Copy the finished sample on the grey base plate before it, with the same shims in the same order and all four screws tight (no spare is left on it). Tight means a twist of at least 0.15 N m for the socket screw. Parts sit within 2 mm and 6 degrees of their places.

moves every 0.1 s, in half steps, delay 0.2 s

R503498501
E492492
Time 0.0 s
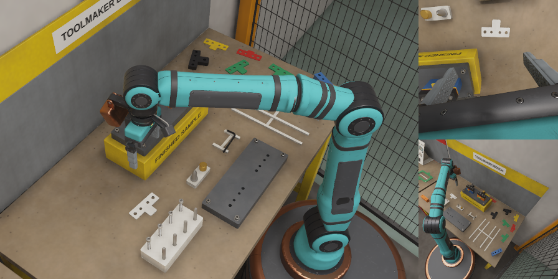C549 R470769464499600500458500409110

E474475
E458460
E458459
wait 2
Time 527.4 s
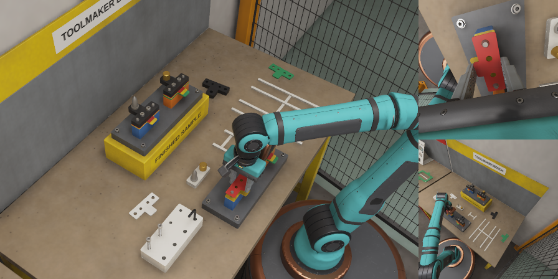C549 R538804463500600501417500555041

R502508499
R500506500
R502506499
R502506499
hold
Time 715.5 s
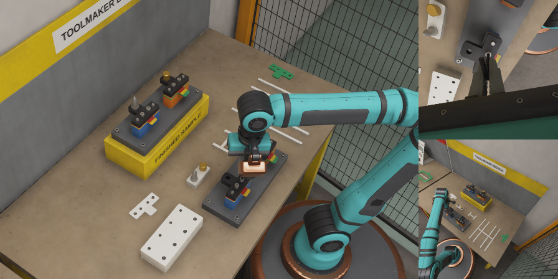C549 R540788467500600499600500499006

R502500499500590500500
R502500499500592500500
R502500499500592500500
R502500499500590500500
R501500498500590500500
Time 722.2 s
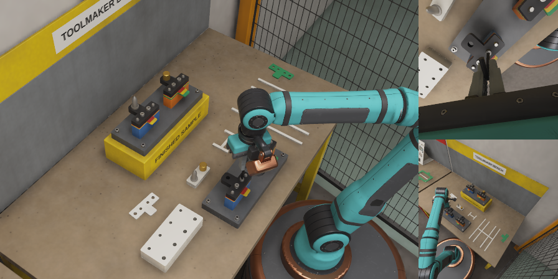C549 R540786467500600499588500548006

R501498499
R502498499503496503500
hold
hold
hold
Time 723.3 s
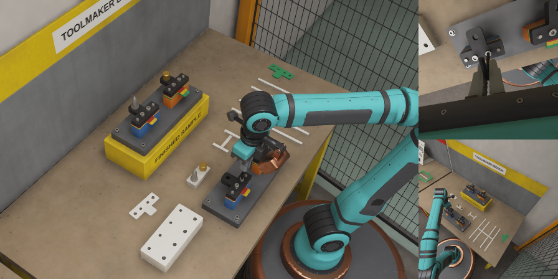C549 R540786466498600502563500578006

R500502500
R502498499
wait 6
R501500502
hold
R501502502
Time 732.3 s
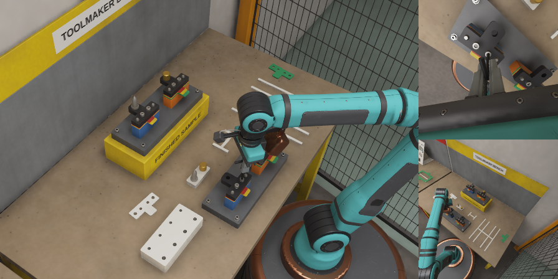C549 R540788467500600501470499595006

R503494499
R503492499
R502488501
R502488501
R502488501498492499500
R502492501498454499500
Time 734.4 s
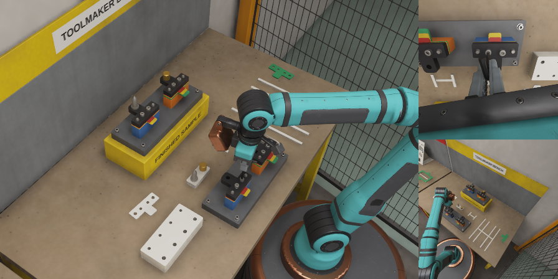C549 R540786467499600500474500404006

R500496500500368498500
R501498502498368500500
R500498500498368499500
R501498498498368499500
R502498499500368500500
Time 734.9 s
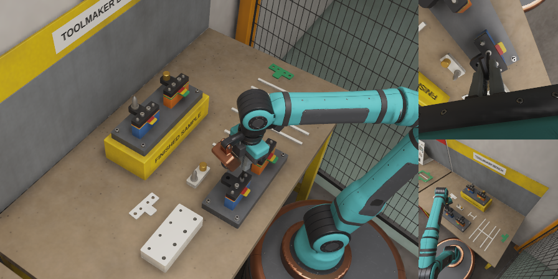C549 R540786467500600500568500427006

R502498499500368500500
R502498499500368500500
R500498500500370498500
R500498500500370498500
R502498501500376500500
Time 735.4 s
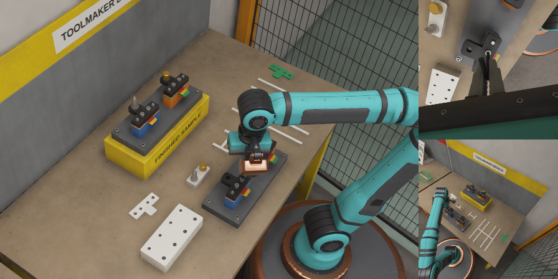C549 R540786467501600500598500520006

R503498499503412504500
R503498497506456505500
hold
hold
hold
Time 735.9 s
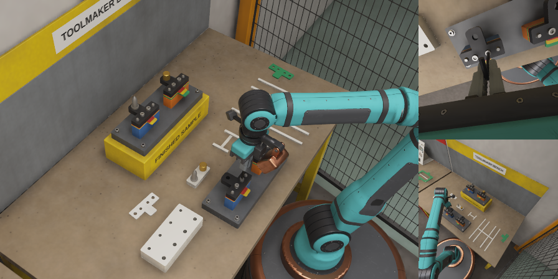C549 R540786467499600502564499577006

R503500500498500501500
R502502499
R502504499
hold
R500502500
R499502498
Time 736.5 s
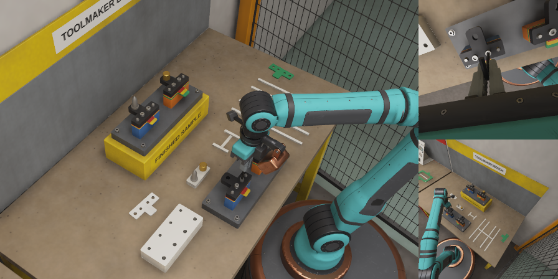C549 R540787466498600502563500577006

hold
R500502497
R502498499
hold
hold
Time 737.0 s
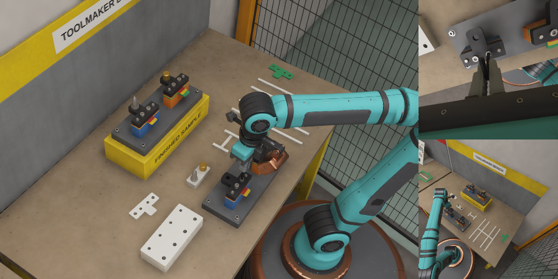C549 R540787466498600502563499577006

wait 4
R502500499500498500500
hold
R502502499
hold
hold
hold
R503500500
hold
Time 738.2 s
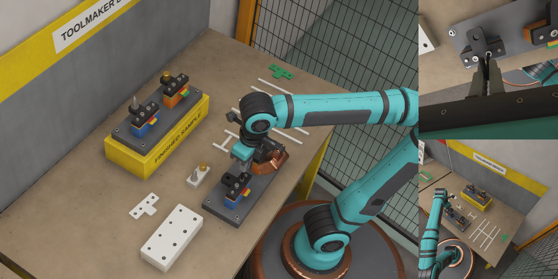C549 R540787466498600502563500578006

hold
hold
R503502497
hold
R503500497
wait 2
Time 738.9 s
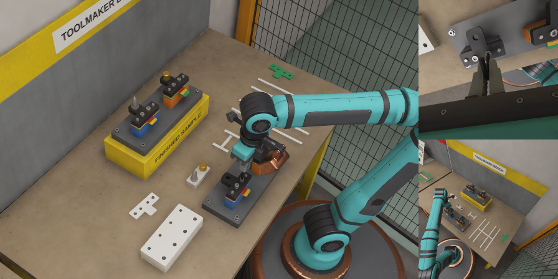C549 R540787466498600502563500578006

R502500499
hold
R502502499
hold
hold
R502500499
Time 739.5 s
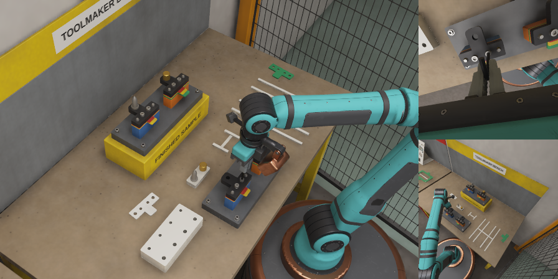C549 R540788466498600502563499578006

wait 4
R502500499
R502502499499500498500
R502504499
R500504500497500497500
hold
R500502500497500497500
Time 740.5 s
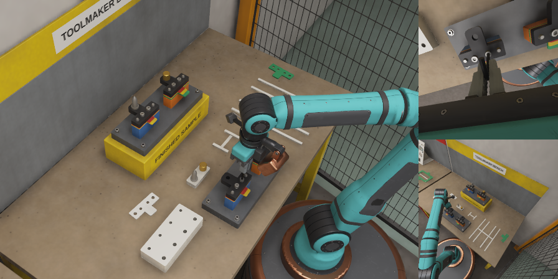C549 R540788466499600502563499578006

R502502499
hold
hold
hold
hold
hold
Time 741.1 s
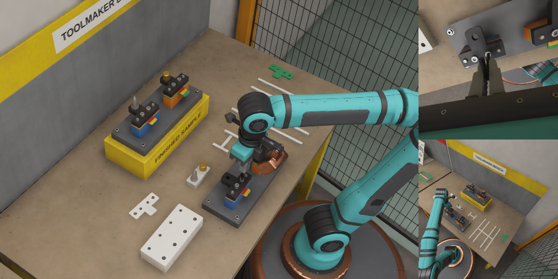C549 R540788466500600501563500578006

hold
R502500499499506498500
R502500499499518498500
R502500499499526498500
R502500499500532500500
R501500499500532500500
R501500499500532500500
R501500498500532500500
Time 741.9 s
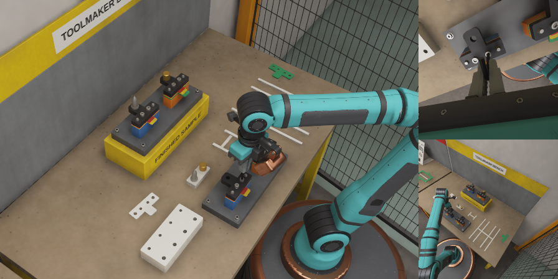C549 R540788467501600500572499569006

R501500498500532500500
R501500498500532500500
R501500498500534500500
R503500499499534502500
R503500499499532502500
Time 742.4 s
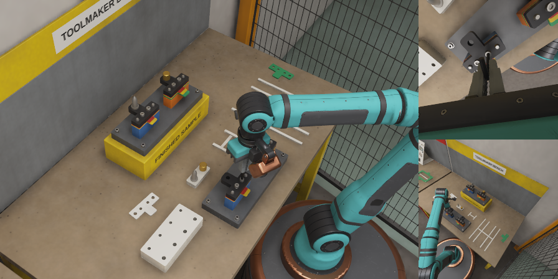C549 R540788467501600500587499549006

R503500499499532502500
R503500499500532500500
R503500499500532500500
R502500499500532500500
R502500498500532500500
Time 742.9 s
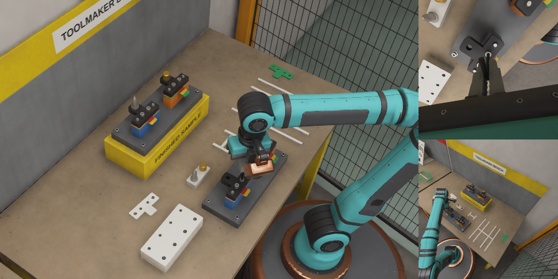C549 R540788467500600500597500526006

R502500498500532500500
R502500498500532500500
R502500498500534500500
R502500498500532500500
R502500498500532500500
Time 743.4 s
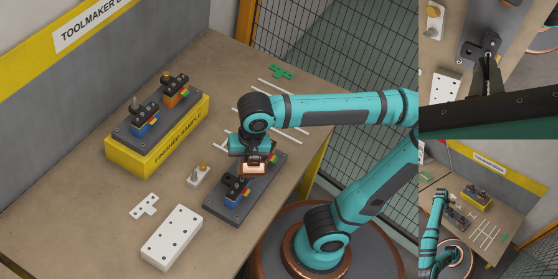C549 R540788467500600500600500501006

R500500498500532498500
R500500500498532498500
R502500500498532500500
R503500497500532502500
R504500499501532502500
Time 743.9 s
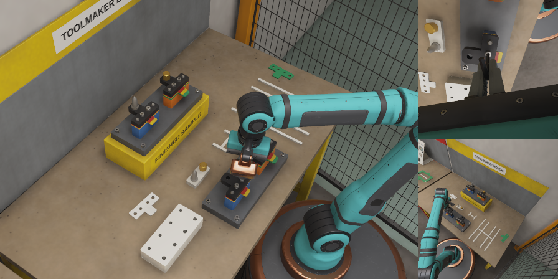C549 R540788467501600500597499477006

R502500499500532500500
R502500499499532498500
R502500499499532498500
R502500499500532500500
R502500499500532500500
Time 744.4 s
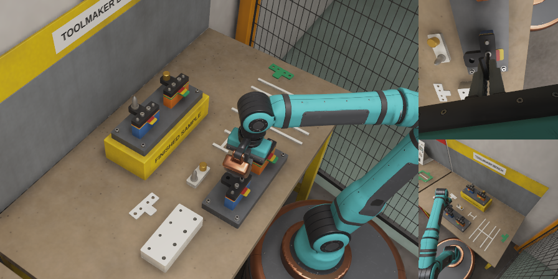C549 R540788467500600500588500453006

R502500499500532500500
R502500499500532500500
R502500499500532500500
R501500499500532500500
R501500499500532500500
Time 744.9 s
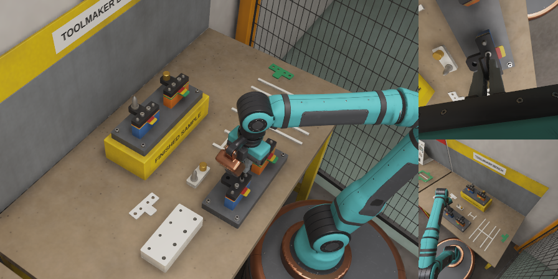C549 R540788467500600499574500433006

R501500499500532500500
R501500498500532500500
R501500498500532500500
R501500498500532500500
R501500498500532500500
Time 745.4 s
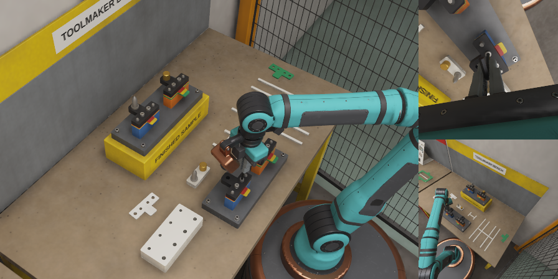C549 R540788467500600500556500417006

R501500498500532500500
R503500499499534502500
R503500499499532502500
R503500499499532502500
R502500499500532500500
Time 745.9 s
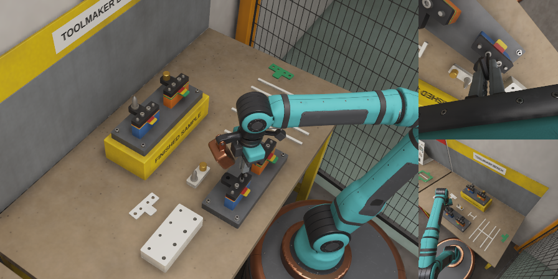C549 R540788467500600500533500406006

R500500498500532498500
R500500498500526498500
R502500498500516500500
hold
hold
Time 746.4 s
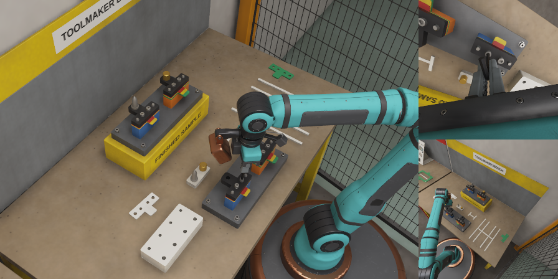C549 R540788467500600500510500400006

hold
R502500498500502498500
R502500498500510498500
R502500498500520500500
R502500498500528500500
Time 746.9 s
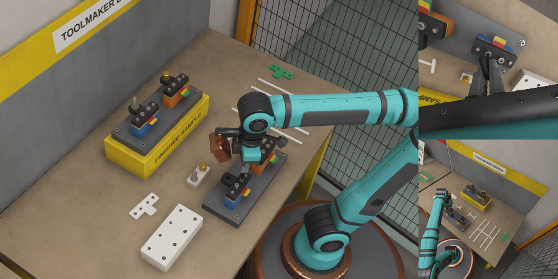C549 R540788467499600500506500400006

R502500498500532500500
R502500498500532498500
R502500500498532498500
R502500500498532500500
R502500498500532500500
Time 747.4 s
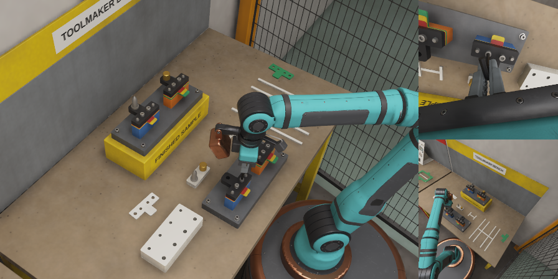C549 R540788466499600500486500401006

R502500500500532500500
R502500499500532500500
R502500499500532500500
R502500499500532500500
R502500499500532500500
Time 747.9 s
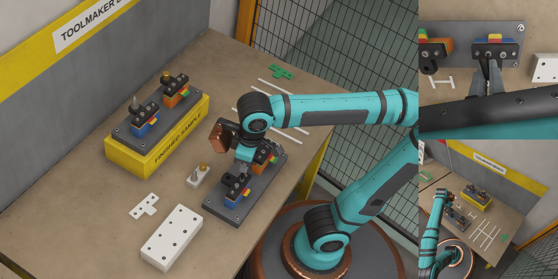C549 R540788467499600500463500407006

R502500499500532500500
R502500499500532500500
R503500498500532500500
R503500498500532500500
R503500497500532500500
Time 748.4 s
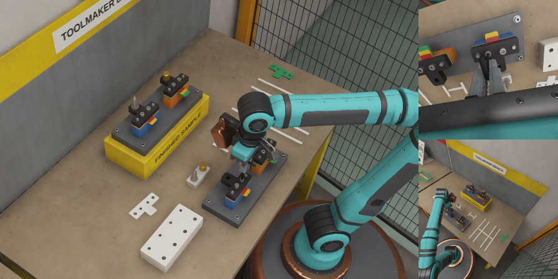C549 R540788467499600500441499419006

R501500499499532499500
R501500499499532499500
R501500499500532497500
R501500498500532500500
R501500498500532500500
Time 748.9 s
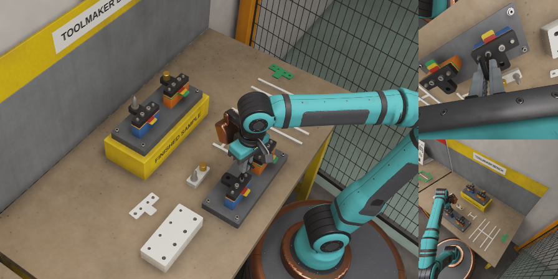C549 R540788467499600500423499436006

R501500498500532500500
R503500499500532500500
R503500499500532500500
R503500499500532500500
R503500499500532500500
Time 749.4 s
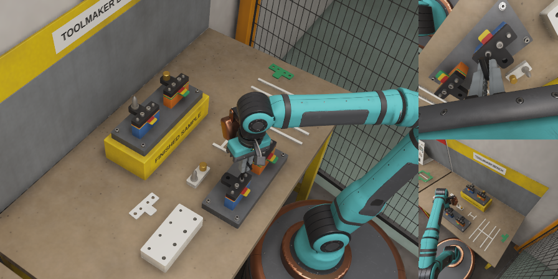C549 R540788467499600501410500457006

R501500498501532498500
R501500498501532498500
R502500499500532500500
R502500500498532500500
R502500500498532500500
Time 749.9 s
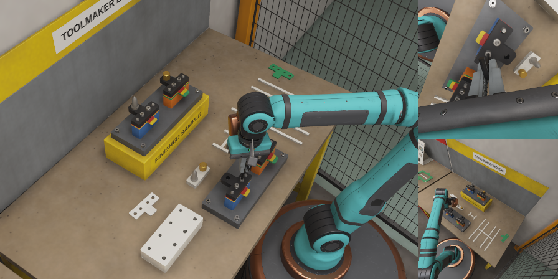C549 R540788466500600501402500481006

R502500498500532500500
R502500498502532500500
R502500498500532500500
R502500498500532500500
R502500498500532498500
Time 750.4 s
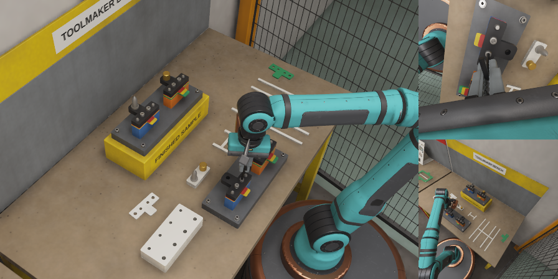C549 R540788467499600501400499506006

R502500498500532500500
R502500500498532500500
R502500499498532501500
R502500499500532500500
R502500499499532498500
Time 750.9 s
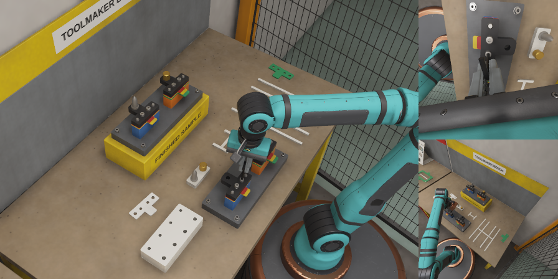C549 R540788466499600501405499530006

R502500499499532498500
R502500499500532500500
R502500499500532500500
R502500499500532500500
R502500499500530500500
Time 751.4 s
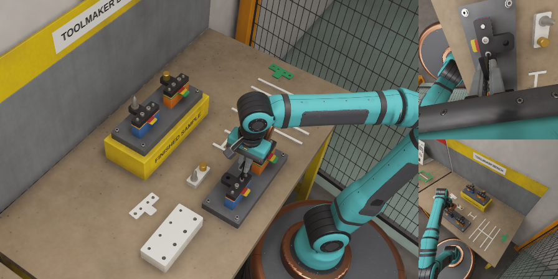C549 R540788467500600501415499553006

R502500499502522499500
hold
hold
hold
R501500499500500500500
